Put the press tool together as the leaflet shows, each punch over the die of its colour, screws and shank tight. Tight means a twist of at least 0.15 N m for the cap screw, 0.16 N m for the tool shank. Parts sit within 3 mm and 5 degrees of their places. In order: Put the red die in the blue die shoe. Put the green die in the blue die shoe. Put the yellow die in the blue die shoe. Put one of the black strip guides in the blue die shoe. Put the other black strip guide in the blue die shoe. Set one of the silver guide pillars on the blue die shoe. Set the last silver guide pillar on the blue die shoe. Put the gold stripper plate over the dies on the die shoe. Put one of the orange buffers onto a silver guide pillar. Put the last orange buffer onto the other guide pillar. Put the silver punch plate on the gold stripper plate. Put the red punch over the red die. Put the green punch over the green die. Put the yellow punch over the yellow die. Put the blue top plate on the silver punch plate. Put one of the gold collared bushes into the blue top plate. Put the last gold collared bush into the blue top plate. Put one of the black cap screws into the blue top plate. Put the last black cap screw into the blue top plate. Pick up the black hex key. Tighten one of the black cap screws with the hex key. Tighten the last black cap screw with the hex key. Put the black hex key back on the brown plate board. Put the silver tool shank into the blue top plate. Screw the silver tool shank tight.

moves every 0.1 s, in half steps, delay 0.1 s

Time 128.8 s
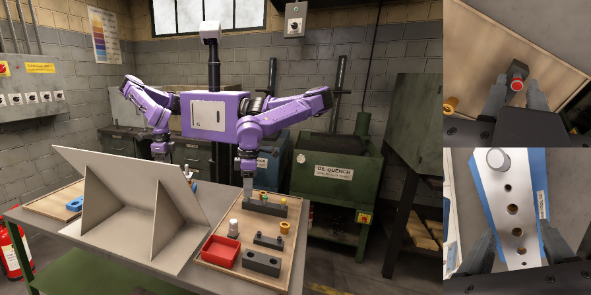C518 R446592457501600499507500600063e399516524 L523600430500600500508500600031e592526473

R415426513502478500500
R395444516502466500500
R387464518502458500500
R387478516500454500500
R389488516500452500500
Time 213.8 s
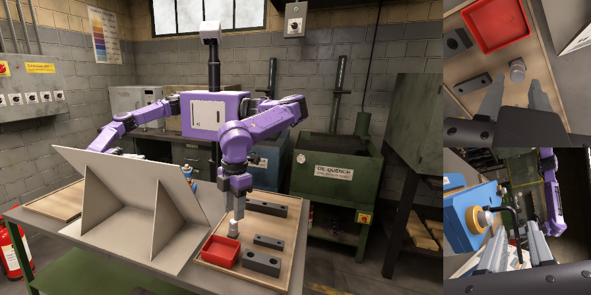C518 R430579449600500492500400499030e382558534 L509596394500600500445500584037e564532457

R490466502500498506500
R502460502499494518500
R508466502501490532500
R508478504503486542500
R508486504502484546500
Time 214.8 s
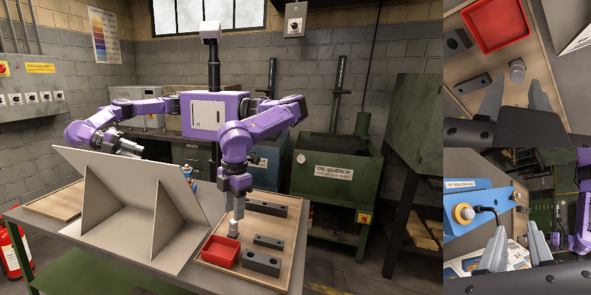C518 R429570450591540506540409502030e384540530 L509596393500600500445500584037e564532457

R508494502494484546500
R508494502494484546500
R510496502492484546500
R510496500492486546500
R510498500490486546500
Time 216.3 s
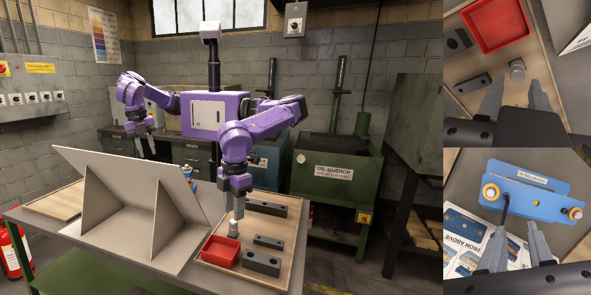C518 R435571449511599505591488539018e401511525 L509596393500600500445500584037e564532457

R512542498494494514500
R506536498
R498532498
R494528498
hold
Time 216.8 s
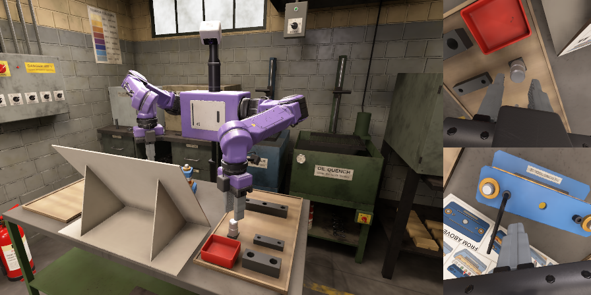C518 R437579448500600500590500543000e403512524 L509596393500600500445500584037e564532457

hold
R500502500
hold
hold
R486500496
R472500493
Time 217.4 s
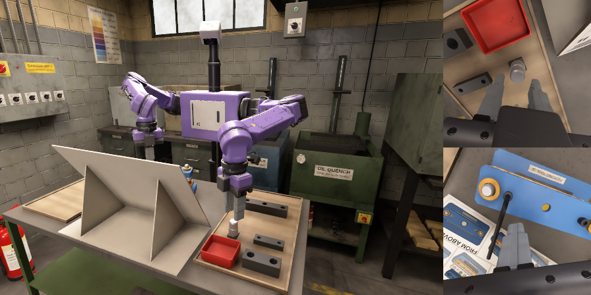C518 R437581448500600500590500543000e403513524 L509596393500600500445500584037e564532457

R448500496
R434500506
R425500525
R428500550
R447500572
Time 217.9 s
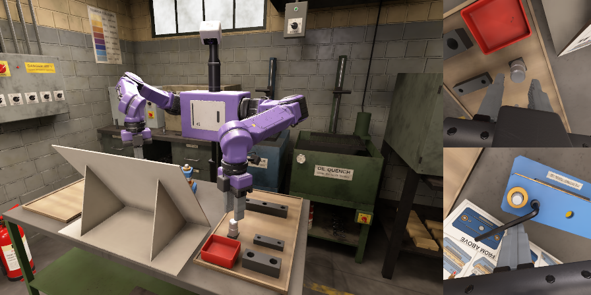C518 R425581449500600500590500543000e398513527 L509596393500600500445500584037e564532457

R471498589
R507498590
R537498585
R566500564
R585500539
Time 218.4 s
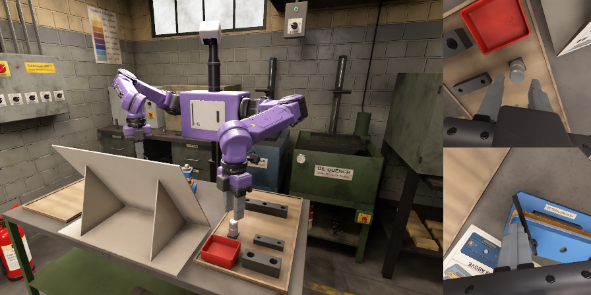C518 R423581467500600499590500543000e386509540 L509596394500600500445500584037e564532457

R592500505
R591500473
R572500444
R551500424
R515500412
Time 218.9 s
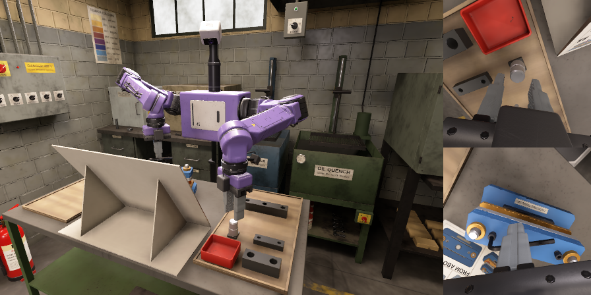C518 R441581465500600500590500543000e393508533 L509596394500600500445500584037e564532457

R485500409
R451502422
R428502441
R411500473
R406500503
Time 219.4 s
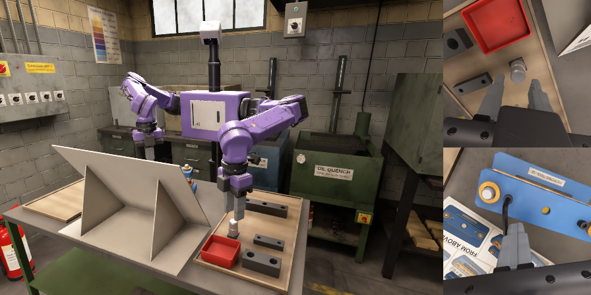C518 R435581448500600500590500543000e402513524 L509596393500600500445500584037e564532457

R415500537
R432500564
R463498583
R491498592
R527500587
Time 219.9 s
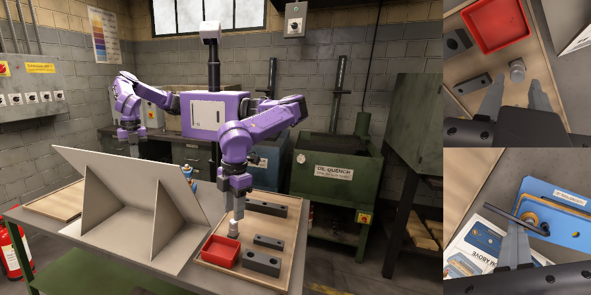C518 R420581458500600499590500543000e390512534 L509596393500600500445500584037e564532457

R553500574
R578500549
R591500521
R593500485
R582500457
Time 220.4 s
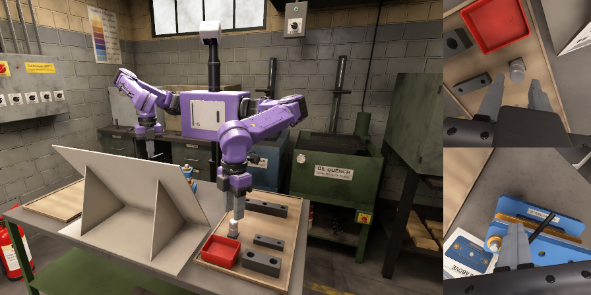C518 R433581470500600499590500543000e387508539 L509596394500600500445500584037e564532457

R558500430
R531500415
R495500410
R471500417
R466502443
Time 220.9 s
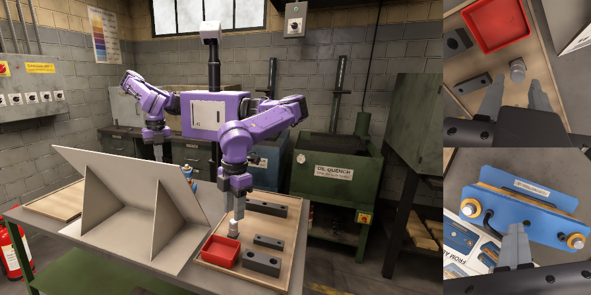C518 R442581455500600501590500543000e399511527 L509596393500600500445500584037e564532457

hold
R492500492
hold
hold
hold
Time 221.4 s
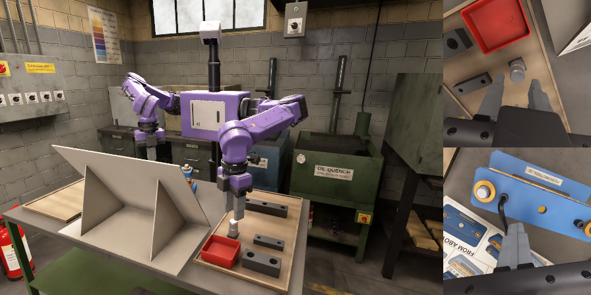C518 R438581449500600500590500543000e402513524 L509596394500600500445500584037e564532457

hold
R498500500
R482500495
R452500488
R424500493
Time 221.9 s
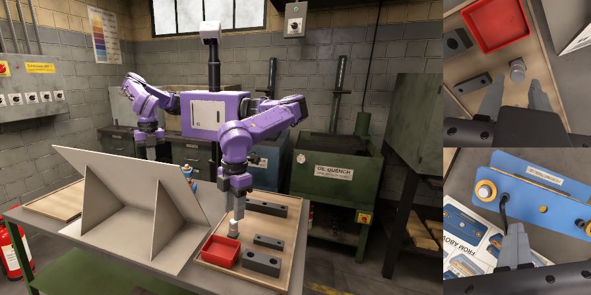C518 R437581449500600500590500543000e402513524 L509596394500600500445500584037e564532457

R410502511
R417502539
R436500568
R465498585
R497498594
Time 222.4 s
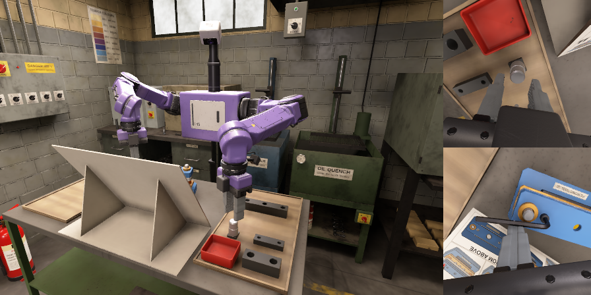C518 R421582455500600499590500543000e392513531 L509596393500600500445500584037e564532457

R529500587
R560500572
R580500545
R594500515
R591500481
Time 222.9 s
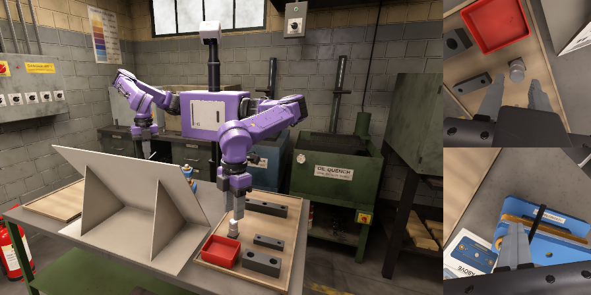C518 R429582470500600499590500543000e386509540 L509596394500600500445500584037e564532457

R580500453
R555500428
R527500413
R493502410
R461500417
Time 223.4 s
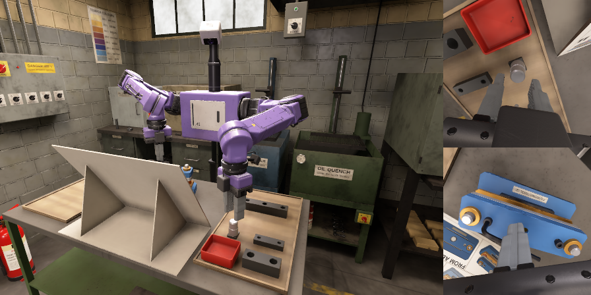C518 R442582458500600501590500543000e397511529 L509596393500600500445500584037e564532457

R434500438
R413500463
R406500497
R409500529
R428500558e440478558
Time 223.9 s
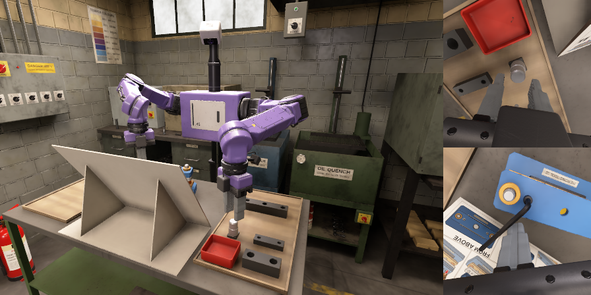C518 R428582448500600500590500543000e399515525 L509596393500600500445500584037e564532457

R451500578e440474566
R485498590
R517498591
R547498578
R574500557
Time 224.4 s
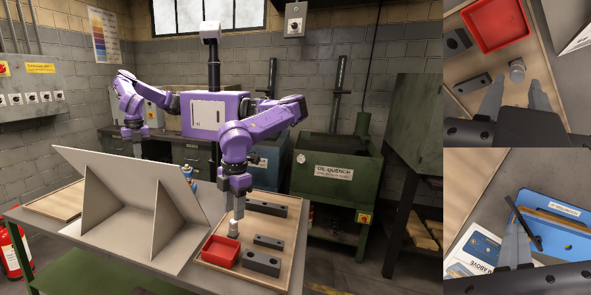C518 R422582465500600499590500543000e387510538 L509596394500600500445500584037e564532457

R589500527
R594500495
R585500463
R566502436
R541502423500498500500
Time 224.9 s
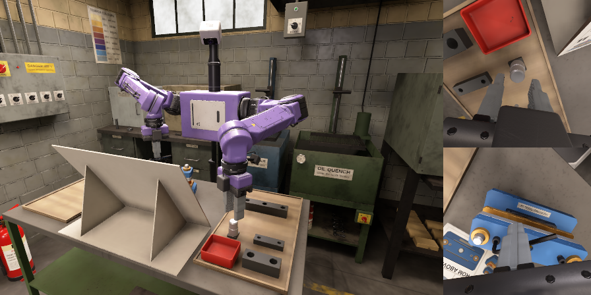C518 R439582467500600500590500543000e391508535 L509596394500600500445500584037e564532457

R515500424500492500500
R496500436500480500500
R486500451498466498500
R485500469498466498500
R489500484498476500500
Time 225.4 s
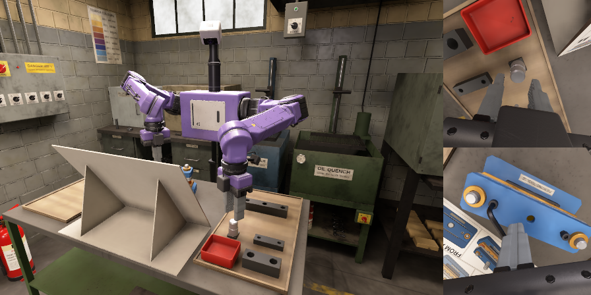C518 R441582453500600500584500554000e401512525 L509596393500600500445500584037e564532457

hold
hold
hold
hold
hold
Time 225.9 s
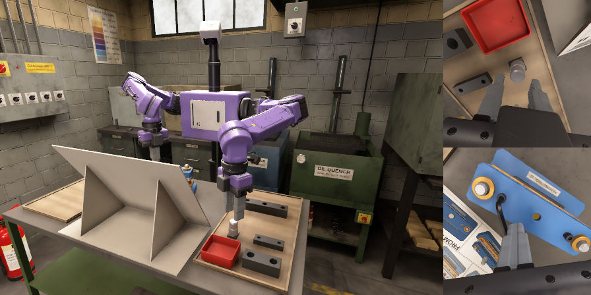C518 R441582451500600500580500560000e402513524 L509596393500600500445500584037e564532457

hold
hold
hold
hold
hold
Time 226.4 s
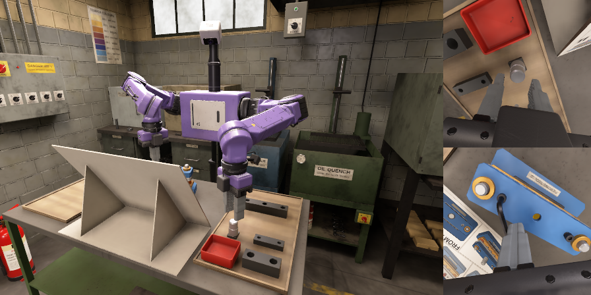C518 R440582451500600500580500560000e402513524 L509596393500600500445500584037e564532457

hold
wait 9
R500498502
R502488502
R502476504
R494472504
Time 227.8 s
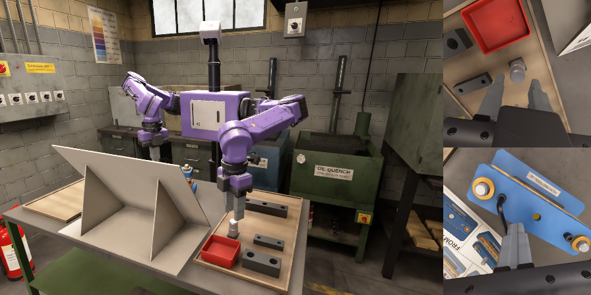C518 R440582451500600500580500560000e402512524 L509596393500600500445500584037e564532457

R484478505500500500518
R474492505
R472504505
R478516503
R488522502
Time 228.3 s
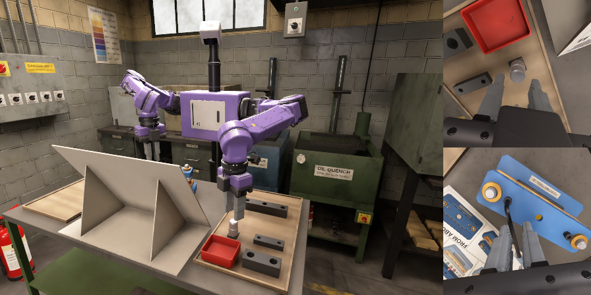C518 R437578452500600500580500560018e400511527 L509596394500600500445500584037e564532457

R498518502
R500510500
hold
hold
R500500502500500500497
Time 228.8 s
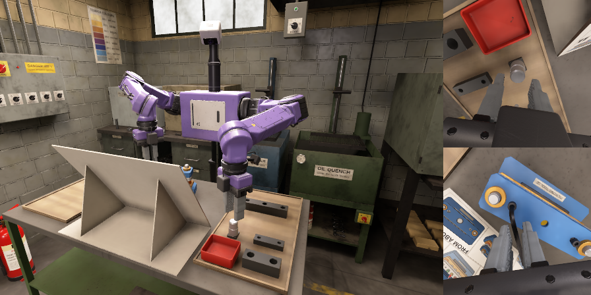C518 R436581452500600500580500560018e399512526 L509596393500600500445500584037e564532457

R500500502500500500496
hold
R500498500500500500497
hold
R500498500500500500497
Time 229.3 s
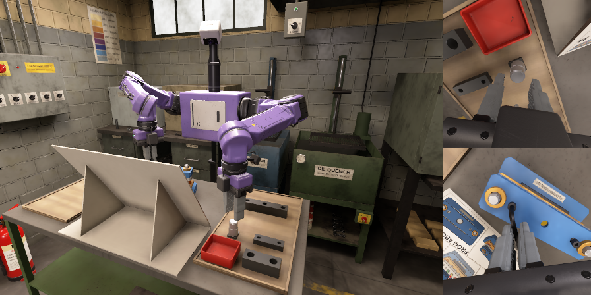C518 R436581453500600500580500560011e399512527 L509596393500600500445500584037e564532457

R500500500
R502500500500500500497
hold
hold
R500500500500508500500
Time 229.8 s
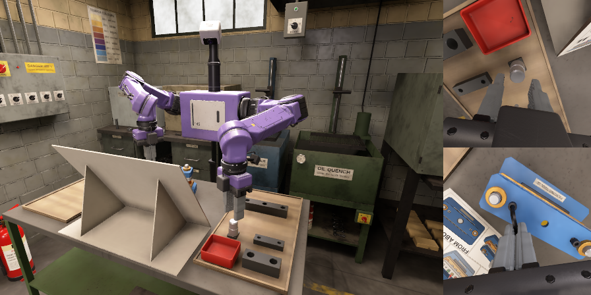C518 R436581453500600500580500560005e399512526 L509596394500600500445500584037e564532457

R496500498500520500500
R494500496500532500508
R492500496500538500500
R490500496500540500500
R490500496500540500500
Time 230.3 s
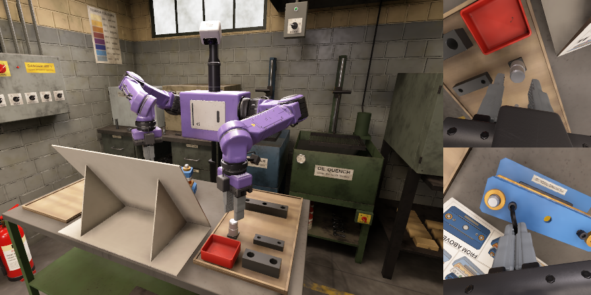C518 R435581452500600500589500546005e399512526 L509596394500600500445500584037e564532457

R490500498500542500500
R490502498500542500500
R490502498500534500508
R494502498500522500500
R496502498500510500508
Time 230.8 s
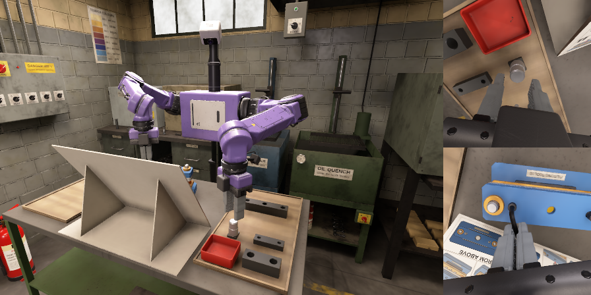C518 R433581451500600500598500520007e398512527 L509596394500600500445500584037e564532457

hold
hold
R502502500500490500490
R504502502500480500500
R506500502498480500500
R504498502494488500500
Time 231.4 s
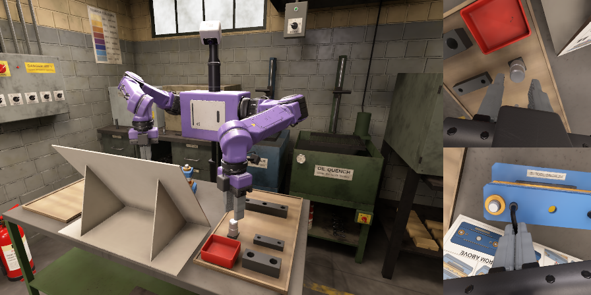C518 R433581451500600500597500523005e398512527 L509596394500600500445500584037e564532457

R502496500
R502490500
R504476500
R510460500500498498500
R528452503500488498500
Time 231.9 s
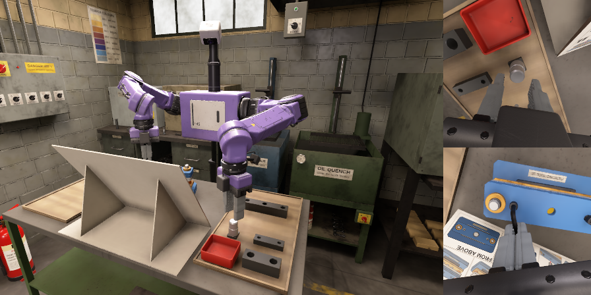C518 R433580452500600497596501528005e398511528 L509596394500600500445500584037e564532457

R544454506500478500500
R552464506500466500500
R550474504500458500500
R546484504500454500500
R542490503500454500500
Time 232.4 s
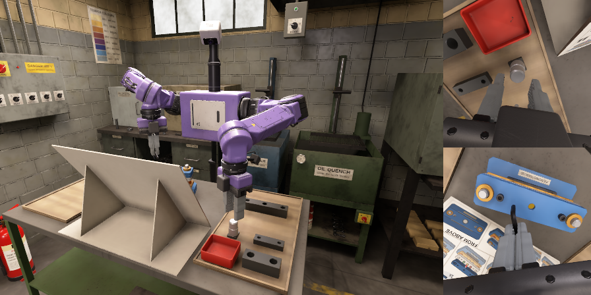C518 R441571452501600497590500544005e401508527 L509596394500600500445500584037e564532457

R544492504500454500500
R544492506500452500500
R544494506500452500500
R544496506500452500500
R544498504500454498500
